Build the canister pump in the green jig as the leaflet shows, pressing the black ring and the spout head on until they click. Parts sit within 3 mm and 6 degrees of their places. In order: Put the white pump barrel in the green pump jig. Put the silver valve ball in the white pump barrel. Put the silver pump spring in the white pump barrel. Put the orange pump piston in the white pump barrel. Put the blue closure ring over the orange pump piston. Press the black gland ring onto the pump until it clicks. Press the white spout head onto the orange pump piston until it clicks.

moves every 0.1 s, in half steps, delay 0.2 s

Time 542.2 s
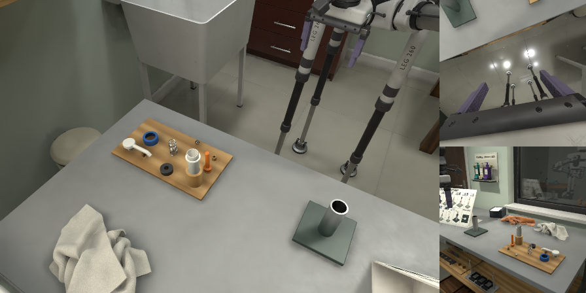C549 R568601406499600501420499559110e651573390

hold
B503498500
B512491500
B524483500
B535475500
B544469500
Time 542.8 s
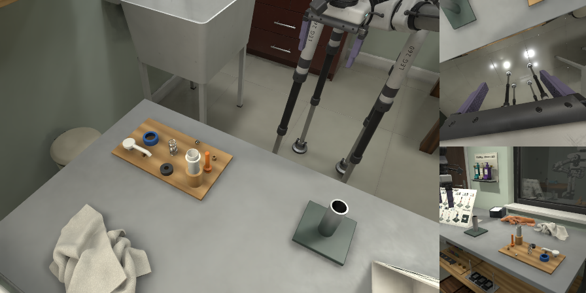C549 R565600405499600500420499559110e649573389

B549464500
B551463500
B550464500
B545467500
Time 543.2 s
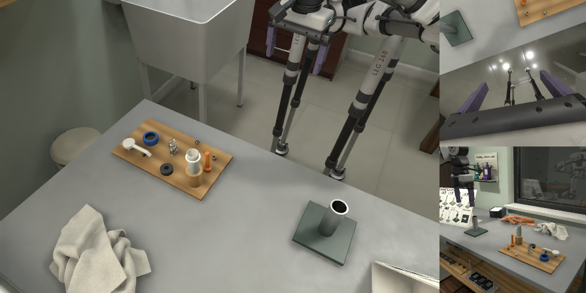C549 R542601398499600501420499559110e629573383

B538473500
B528480500
B517488500
hold
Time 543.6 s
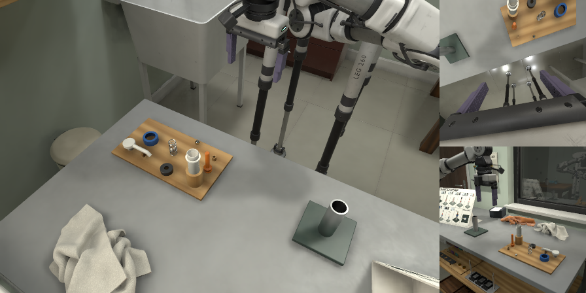C549 R519601391499600501420499559110e603573375

hold
hold
hold
hold
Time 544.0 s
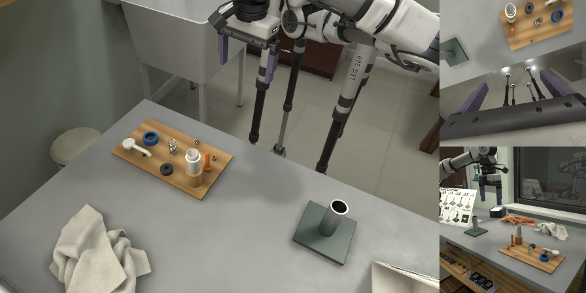C549 R518600391499600501420499559110e602573374

hold
hold
R496502496500500500460e501492503
R489506490500500500460e501482507
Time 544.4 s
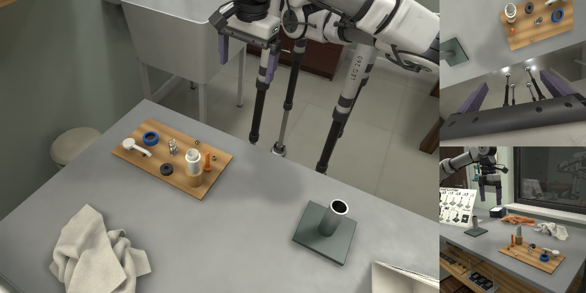C549 R518601391499600501420499559110e602573374

R478512480500500500460e495474506
R468518471500500500460e483482498
R455524460500500500460
R444530450500500500467
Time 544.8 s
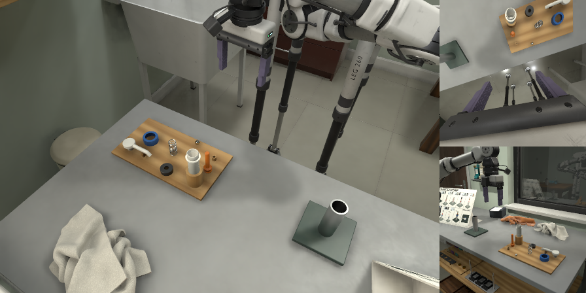C549 R515602388499600501420499559086e601570375

R435534441
R429538436
R430544438
R435548443
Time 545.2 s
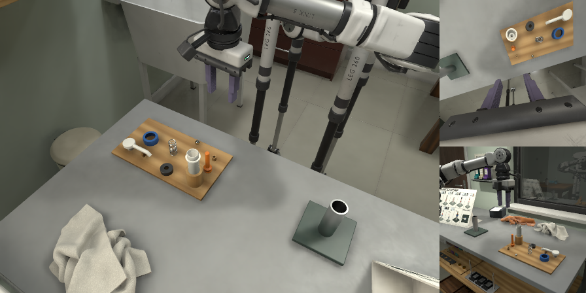C549 R503609377500600501420499559045e592570371

R447558454
R461566463
R475564474
R485554486
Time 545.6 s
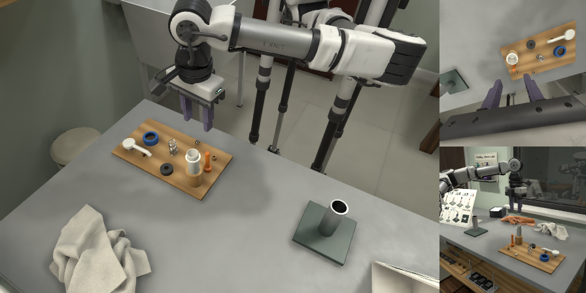C549 R491620366500600501420499559045e581575366

R494538495
R498524499
R501510498
hold
